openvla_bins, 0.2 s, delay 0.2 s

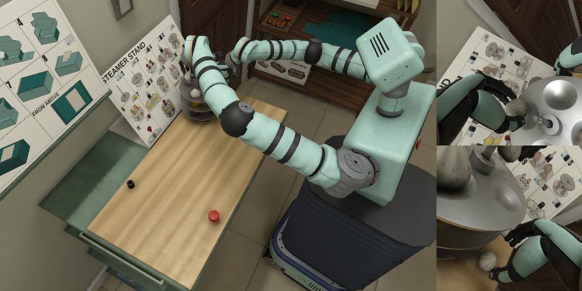R 2 -252 1256, -1 59 81, -88 -38 27, 50, tips 13 8 105, 20 71 105, 5 71 106. L -104 -254 1135, -1 59 81, 53 69 -50, 27, tips 13 -20 104, 21 -59 105, 5 -59 105. Base. Camera 1795, 1 -59 -81

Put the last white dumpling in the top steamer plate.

128 130 130 128 128 128 157 128 128 128 128 128 128 128 128 128 128 130 130 128 128 128 39 128 128 128 128 128 128 128 128 128 128 128 128
